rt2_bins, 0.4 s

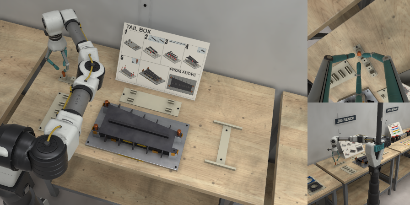R 640 88 96, -1 -1 -100, 48 -88 0, 28, tips 0 -21 200, 18 10 200, -18 10 199. Base. Camera -379 -578 1446, 57 11 -81, 27 -96 6

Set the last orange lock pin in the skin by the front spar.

0 128 128 123 128 128 128 214 128 128 128 128 128 128 128 128 128 128 128 128
